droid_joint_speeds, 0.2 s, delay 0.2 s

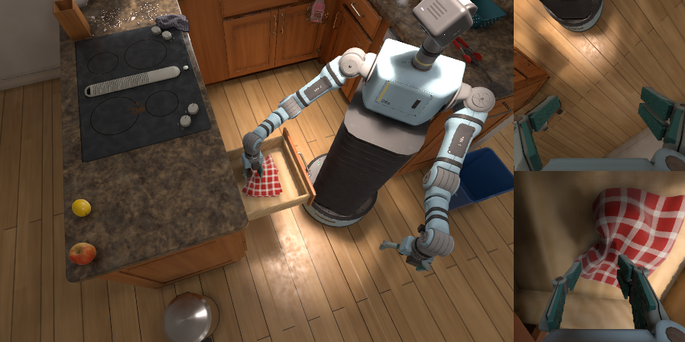R joints 26 35 69 38 -90 -60, 435 -429 796, 15 7 -99, -74 66 -7, 60. L joints 66 0 45 0 -111 0, 552 212 957, 0 0 -100, 0 100 0, 120. Torso joints 351. Camera 923 -159 1970, -39 -20 -90, -45 89 0

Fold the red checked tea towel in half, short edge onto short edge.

[-0.20, -0.13, 0.46, -0.27, 0.23, 0.32, 0.50, 0.00, 0.00, -0.01, 0.00, 0.01, 0.00, 0.00, 0.000]
